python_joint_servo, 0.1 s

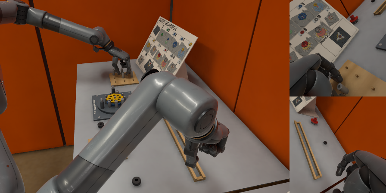R joints 0 38 25 120 54 -93 -12, 479 -441 162, 0 0 -100, 96 28 0, 15, tips 17 24 108, 26 68 109, 6 44 75, -13 40 67. L joints 49 72 -68 93 85 -30 -5, 639 292 40, 5 -3 -100, -82 57 -6, 13, tips 16 -26 124, 25 -67 125, 6 -44 74, -13 -40 67. Torso joints 646. Base. Camera 170 -708 559, 44 73 -52, 86 -51 0
right.servo_j([-0.002, 0.655, 0.442, 2.102, 0.937, -1.617, -0.204])
right.gripper.move(0.015)
right.move_thumb(0.017, 0.024, 0.108)
right.move_index(0.026, 0.068, 0.109)
right.move_middle(0.006, 0.044, 0.075)
right.move_ring(-0.013, 0.040, 0.067)
left.servo_j([0.863, 1.254, -1.178, 1.629, 1.482, -0.519, -0.086])
left.gripper.move(0.013)
left.move_thumb(0.016, -0.026, 0.124)
left.move_index(0.025, -0.067, 0.125)
left.move_middle(0.006, -0.044, 0.074)
left.move_ring(-0.013, -0.040, 0.067)
torso.move(0.646)
base.move(0.000, 0.000, 0.000)

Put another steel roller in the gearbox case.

right.move_index(0.025, 0.067, 0.109)
right.move_middle(0.006, 0.044, 0.074)
left.servo_j([0.863, 1.252, -1.178, 1.628, 1.481, -0.520, -0.086])
left.gripper.move(0.008)
left.move_thumb(0.017, -0.032, 0.124)
left.move_index(0.025, -0.062, 0.125)
left.move_middle(0.006, -0.044, 0.075)
